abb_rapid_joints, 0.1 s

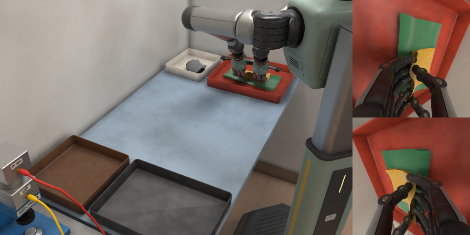R joints 92 -9 -127 87 -77 -18 54, 534 -43 57, 40 -35 -85, -60 60 -53, 1, tips 0 -6 145, 23 -1 144, 0 13 149, -23 3 147. L joints 83 29 -114 93 -31 -14 -78, 605 29 56, 35 -40 -85, 60 -60 53, 1, tips 0 10 146, 23 -3 146, 0 -9 148, -23 -2 147. Torso joints 787. Base. Camera -913 850 933, 79 -24 -56, -29 -96 0
T_ROB_R: MoveAbsJ [92.0,-8.7,-127.2,86.8,-76.6,-17.6,53.8], vmax, fine, tool0;
T_ROB_R: g_MoveTo 1.0;
T_ROB_R: Set_thumb [0.0,-6.1,145.3];
T_ROB_R: Set_index [23.0,-0.8,144.4];
T_ROB_R: Set_middle [0.0,12.6,149.0];
T_ROB_R: Set_ring [-23.0,3.1,146.6];
T_ROB_L: MoveAbsJ [83.4,28.9,-114.5,92.9,-30.7,-13.8,-78.3], vmax, fine, tool0;
T_ROB_L: g_MoveTo 1.2;
T_ROB_L: Set_thumb [0.0,10.3,145.7];
T_ROB_L: Set_index [23.0,-3.4,146.2];
T_ROB_L: Set_middle [0.0,-8.6,148.2];
T_ROB_L: Set_ring [-23.0,-2.3,146.6];
Set_torso [787.3];
Set_base [0.0,0.0,0.0];

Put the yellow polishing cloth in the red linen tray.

T_ROB_R: MoveAbsJ [90.8,-9.8,-127.6,86.1,-76.8,-18.3,54.8], vmax, fine, tool0;
T_ROB_R: g_MoveTo 0.0;
T_ROB_R: Set_thumb [0.0,5.7,140.0];
T_ROB_R: Set_index [23.0,-0.3,144.4];
T_ROB_R: Set_middle [0.0,-1.2,143.7];
T_ROB_R: Set_ring [-23.0,-2.6,144.0];
T_ROB_L: MoveAbsJ [82.7,29.7,-114.9,93.5,-29.7,-14.4,-79.0], vmax, fine, tool0;
T_ROB_L: g_MoveTo 0.0;
T_ROB_L: Set_thumb [0.0,-3.4,139.5];
T_ROB_L: Set_index [23.0,0.9,144.2];
T_ROB_L: Set_middle [0.0,1.1,144.2];
T_ROB_L: Set_ring [-23.0,1.8,144.5];
